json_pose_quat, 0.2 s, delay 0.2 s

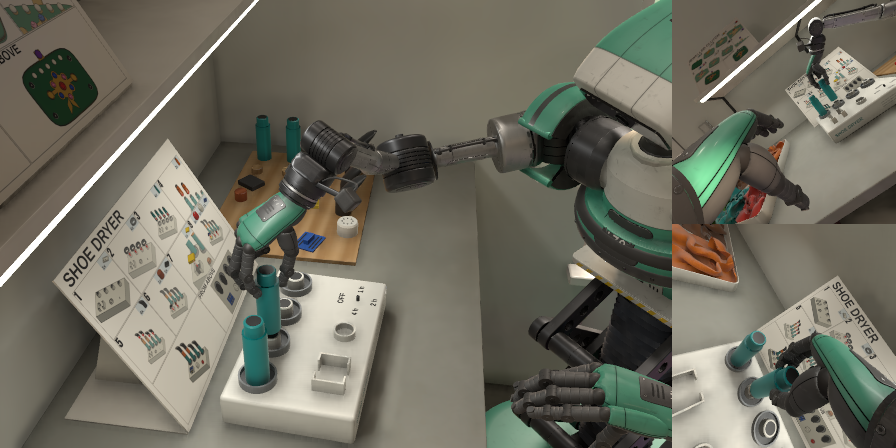R 719 -170 179, 1 -1 -100, 100 -9 1, 28, tips 16 25 124, 24 67 125, 6 68 125, -10 43 56, -22 42 51. L 553 246 192, 41 -46 -79, -53 59 -62, 96, tips 15 12 123, 21 -106 124, 4 -106 125, -13 -107 122, -28 -104 102. Base. Camera 1053 578 806, -43 -72 -54, -86 51 1
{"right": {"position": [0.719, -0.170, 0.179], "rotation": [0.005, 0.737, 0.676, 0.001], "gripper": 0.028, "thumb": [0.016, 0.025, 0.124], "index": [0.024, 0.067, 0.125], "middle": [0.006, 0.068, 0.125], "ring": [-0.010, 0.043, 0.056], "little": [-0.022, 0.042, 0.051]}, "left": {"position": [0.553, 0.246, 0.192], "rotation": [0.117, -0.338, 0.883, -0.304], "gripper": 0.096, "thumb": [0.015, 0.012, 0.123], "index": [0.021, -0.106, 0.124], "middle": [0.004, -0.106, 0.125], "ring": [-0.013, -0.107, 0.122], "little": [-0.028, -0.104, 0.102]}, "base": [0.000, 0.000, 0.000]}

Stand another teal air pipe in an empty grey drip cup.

{"right": {"position": [0.719, -0.171, 0.173], "rotation": [0.005, 0.737, 0.675, 0.003], "gripper": 0.013, "thumb": [0.017, 0.050, 0.116], "index": [0.021, 0.054, 0.121], "middle": [0.005, 0.054, 0.120], "little": [-0.021, 0.041, 0.052]}}
